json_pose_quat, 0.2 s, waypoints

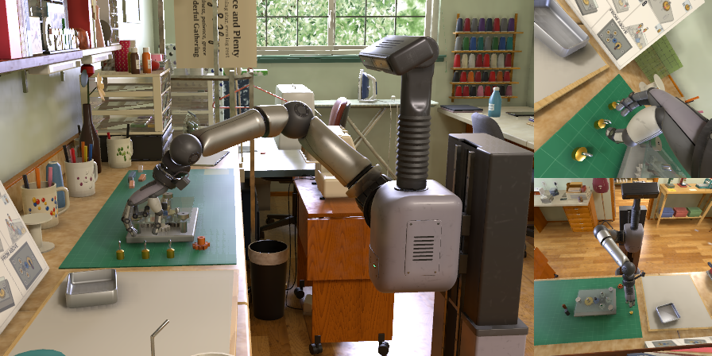R 617 -87 67, 0 0 -100, 100 0 0, 32, tips 12 17 104, 20 61 105, 5 62 105, -8 34 55. Base. Camera 428 1219 496, -6 -97 -23, -100 6 0
{"arm": {"position": [0.617, -0.087, 0.067], "rotation": [0.001, -0.707, -0.708, 0.002], "gripper": 0.032, "thumb": [0.012, 0.017, 0.104], "index": [0.020, 0.061, 0.105], "middle": [0.005, 0.062, 0.105], "ring": [-0.008, 0.034, 0.055]}, "base": [0.000, 0.000, 0.000]}

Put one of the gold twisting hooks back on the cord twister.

{"arm": {"position": [0.617, -0.086, 0.026], "rotation": [0.001, -0.707, -0.707, 0.002], "thumb": [0.013, 0.017, 0.104]}}
